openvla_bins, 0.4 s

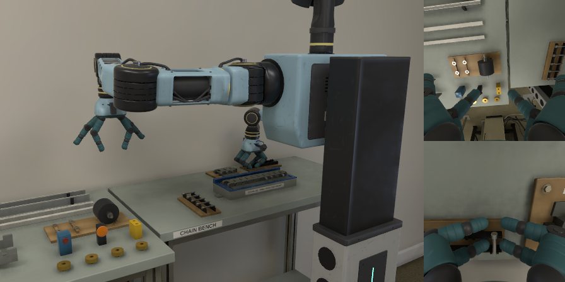R 158 116 1681, -3 97 26, -87 11 -49, 14, tips 19 -15 109, 19 15 109, -19 15 109, -19 -15 109. L -283 9 1161, 0 98 21, 90 -9 42, 112, tips 19 92 115, 19 -92 115, -19 -32 131, -19 31 132. Base. Camera 483, 1 -98 -22

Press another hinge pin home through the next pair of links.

128 128 128 128 128 128 11 128 131 129 128 124 129 128 125 129 128 132 128 128 128 128 128 128 128 255 128 128 128 128 128 128 128 128 128 128 128 128 128 128 128
